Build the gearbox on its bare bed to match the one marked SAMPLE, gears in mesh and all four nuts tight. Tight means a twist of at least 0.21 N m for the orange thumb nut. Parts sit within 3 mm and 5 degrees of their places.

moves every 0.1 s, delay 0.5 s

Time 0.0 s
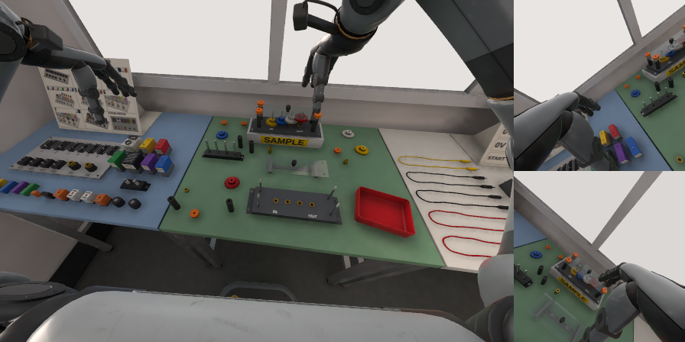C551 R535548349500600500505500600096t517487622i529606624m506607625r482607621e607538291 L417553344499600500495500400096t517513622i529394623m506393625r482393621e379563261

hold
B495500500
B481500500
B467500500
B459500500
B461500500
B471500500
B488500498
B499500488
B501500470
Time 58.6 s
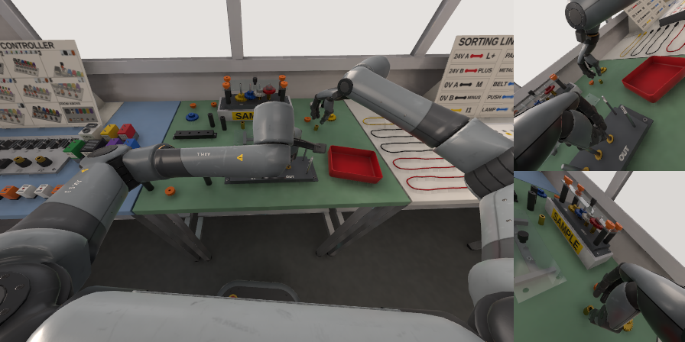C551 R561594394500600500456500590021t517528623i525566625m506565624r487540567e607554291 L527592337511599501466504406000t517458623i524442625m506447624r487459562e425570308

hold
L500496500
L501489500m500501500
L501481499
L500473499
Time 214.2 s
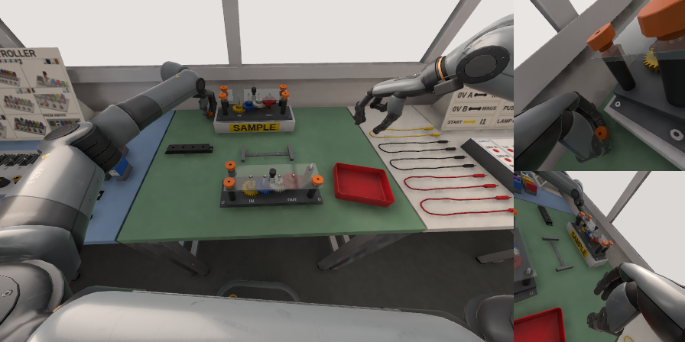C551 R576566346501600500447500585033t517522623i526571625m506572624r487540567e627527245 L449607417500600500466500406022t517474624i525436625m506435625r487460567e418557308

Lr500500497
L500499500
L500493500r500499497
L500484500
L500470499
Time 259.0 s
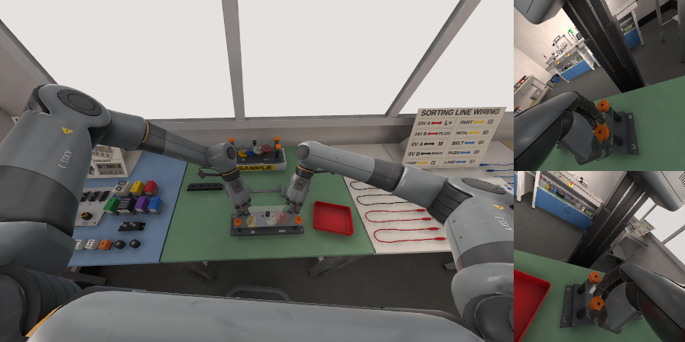C551 R540648328500600500453500412021t516527624i525565625m506564624r487541558e602572289 L483650323500600500447500585032t517478624i526429625m506429624r487460566e422541311

R500499500501551500500t501510498i500495499m500497499 L499500500500449499500
R501499501501549500500t502512497 L499500501500451499500
R500499500501546501500e515502468 L499500500501453499500
R499499500501544501500i499493498m500496498e508524461 L500500500501455499500
R499499500500544500500t501511497e500538459 L500500499501455499500
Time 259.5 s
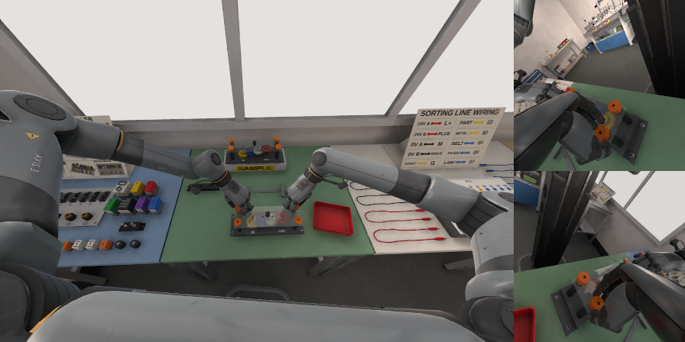C551 R540649328501600500410501456021t516527624i525565625m506564624r486542557e613571279 L484650323500600500407500538032t517478624i526429625m506429624r487460567e408541304

R499499500500545500500 L500500500501455500500
R499499500501547500500 L500500500500453500500t500496500i500504500m500503500e508521507
R500499500501551499500 L500500499500450500500t500495500i500505500m500504500
R500498501501548499500t502508498i500496499m500497499 L501499499501454500500t500495500i500505500m500504500e520526514
R500499501501529499500t500502500i500499500m500499500 L501499499501473500500t500501500i500505500m500504500
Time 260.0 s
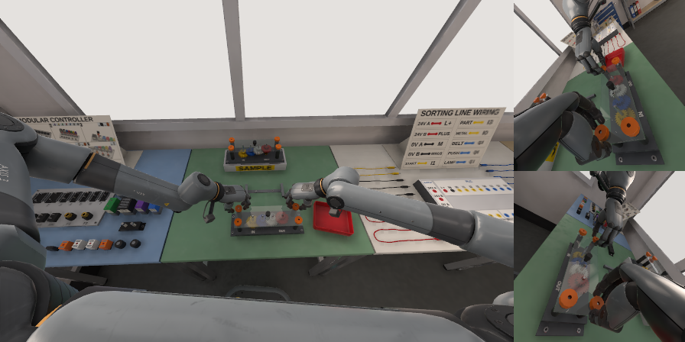C551 R540648328501600500410501543020t516528624i525565625m506564624r486543556e623572260 L484650323500600500414500450032t517478624i526429625m506429624r487460567e399542296

R500499501501503499500t500499500i500501500m500501500 L501499500501498501500t500501500m500504500
R500499500500474499500t500499500i500502500m500502500 L501500501501527501500t501495499i500501500m500501500
R500500499499454499500t500499500i500503500m500503500 L501500501500546501500t501491498i500503499m500501499r500500497e484474489
R500501500499450500500t500498500i500503500m500503500 L500500500500549501500t501490498
R501501501499452501500t500496500i500505500m500504500r500499502 L499500501500547500500t500490498i500503499m500502499r500500497
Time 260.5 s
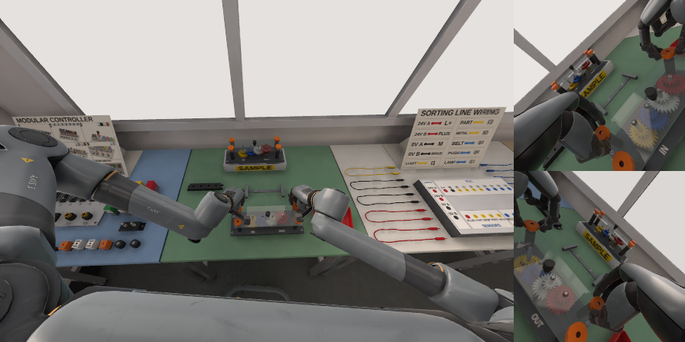C551 R540648328499600500476500597020t516528623i525565625m506565624r486543556e613597243 L484649323501600499484500401025t516475624i525434625m506433624r487460567e403553299

R502500501499455501500t501497500r500498506 L500499502499545500500t500490498i500504499r500500497
R502500501500457500500i500502500r500498508 L500499502499544500500r500500497
R502500501500457500500m500501500 L500499502500544500500r500500497
R501500500499453501500r500500505 L501499502500547500500r500500497
R499500499498450501500 L501499502500550501500t499491498e522499517
